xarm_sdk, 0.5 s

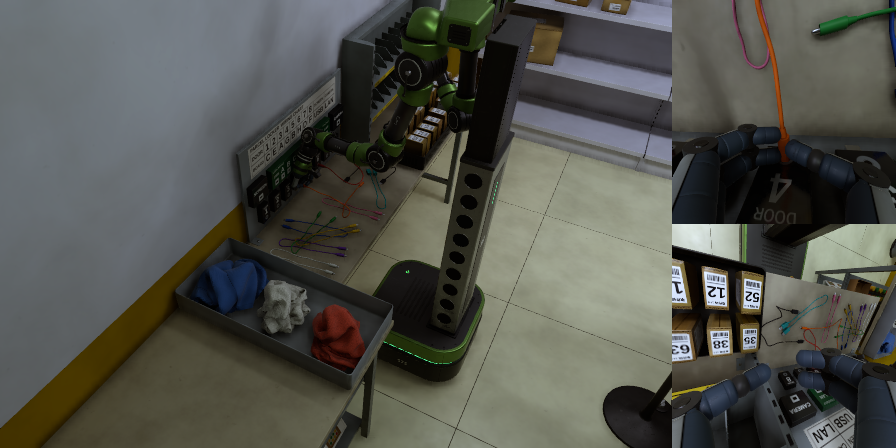R 301 -322 314, 10 46 -88, -24 87 43, 24, tips 0 -21 129, 12 20 131, -12 20 131. L 549 159 74, 11 -17 -98, 17 97 -15, 3, tips 0 10 127, 12 -11 131, -12 -9 132. Base. Camera -429 1687 1490, 35 -66 -67, -88 -48 1
right.set_servo_cartesian([301.4, -322.3, 313.9, 154.0, 11.3, -170.1])
right.set_gripper_position(162)
right.move_thumb(0.0, -21.1, 129.3)
right.move_index(11.5, 19.9, 130.7)
right.move_middle(-11.5, 20.3, 130.7)
left.set_servo_cartesian([548.6, 158.9, 73.9, -171.5, 8.0, 171.3])
left.set_gripper_position(18)
left.move_thumb(0.0, 9.6, 127.4)
left.move_index(11.5, -11.3, 130.8)
left.move_middle(-11.5, -9.1, 131.8)
base.move(0.0, 0.0, 0.0)

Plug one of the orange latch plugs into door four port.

right.set_servo_cartesian([301.6, -322.3, 313.9, 154.0, 11.3, -170.1])
right.set_gripper_position(161)
right.move_thumb(0.0, -20.7, 129.4)
right.move_index(11.5, 19.8, 130.8)
right.move_middle(-11.5, 20.4, 130.7)
left.set_servo_cartesian([549.1, 158.5, 74.2, -171.5, 8.0, 171.3])
left.set_gripper_position(175)
left.move_thumb(0.0, 22.2, 129.3)
left.move_index(11.5, -20.1, 130.6)
left.move_middle(-11.5, -19.8, 130.5)
base.move(-0.1, 0.0, 0.0)
